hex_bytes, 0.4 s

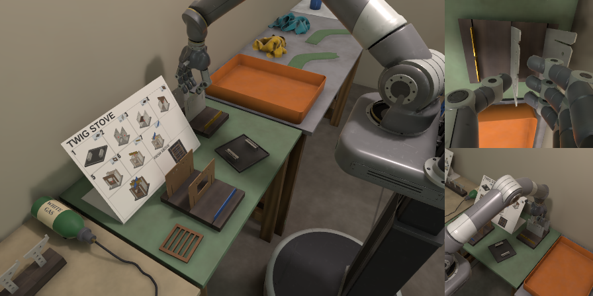R -115 647 1053, -11 99 7, -85 -14 51, 19, tips 0 -22 176, 30 20 178, 0 20 178, -30 20 178. Base. Camera 810, 0 68 73, 100 1 0

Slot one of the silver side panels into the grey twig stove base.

7F87D99C7800800800F6180082C8008007CF8008007CF8008007CF800800800800
